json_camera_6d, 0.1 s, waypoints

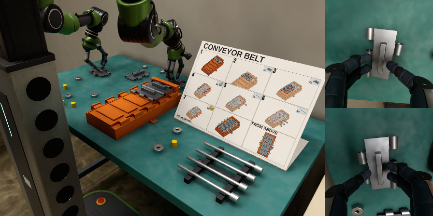R 58 -147 1263, -4 89 46, -62 34 -71, 28, tips 0 -23 145, 12 22 147, -12 22 147. L -327 -224 1377, 16 80 57, -82 43 -38, 28, tips 0 23 145, 12 -22 147, -12 -22 147. Base. Camera 1379, 0 -87 -50
{"right": {"position": [0.058, -0.147, 1.263], "rotation": [0.782, 0.309, -0.542, -0.623, 0.337, -0.706], "gripper": 0.028, "thumb": [0.000, -0.023, 0.145], "index": [0.012, 0.022, 0.147], "middle": [-0.012, 0.022, 0.147]}, "left": {"position": [-0.327, -0.224, 1.377], "rotation": [0.550, 0.413, -0.726, -0.820, 0.430, -0.377], "gripper": 0.028, "thumb": [0.000, 0.023, 0.145], "index": [0.012, -0.022, 0.147], "middle": [-0.012, -0.022, 0.147]}, "base": [0.000, 0.000, 0.000]}

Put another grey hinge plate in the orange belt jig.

{"right": {"position": [0.056, -0.138, 1.266], "rotation": [0.776, 0.315, -0.546, -0.629, 0.343, -0.697], "gripper": 0.018, "thumb": [0.000, -0.019, 0.146], "index": [0.012, 0.016, 0.147], "middle": [-0.012, 0.016, 0.147]}, "left": {"position": [-0.327, -0.208, 1.386], "rotation": [0.550, 0.414, -0.725, -0.822, 0.420, -0.383], "gripper": 0.027, "thumb": [0.000, 0.021, 0.145], "index": [0.012, -0.020, 0.147], "middle": [-0.012, -0.020, 0.147]}, "base": [0.000, 0.000, 0.000]}
